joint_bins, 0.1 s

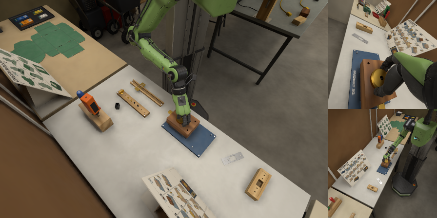R joints -32 23 123 -57 34, 313 -265 99, 0 0 -100, 96 -27 0, 61, tips 15 8 124, 24 85 125, 6 85 126, -10 42 58. Torso joints 913. Base. Camera 633 -543 806, -48 26 -84, 47 88 1

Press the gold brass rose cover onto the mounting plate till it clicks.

128 128 128 128 128 124 128 125 128 128 130 128 128 129 128 128 128 128 128 128 128 128
